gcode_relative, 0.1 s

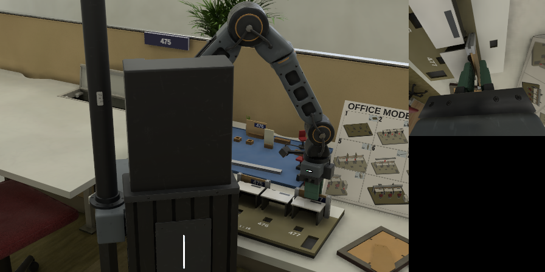R -11 -389 83, 0 0 -100, 76 -65 0, 15. Base. Camera -1267 136 812, 91 -16 -39, -17 -99 0

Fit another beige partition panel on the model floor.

G91 G1 X0.0 Y0.0 Z0.0 A0.0 B0.0 C0.0 S17.0
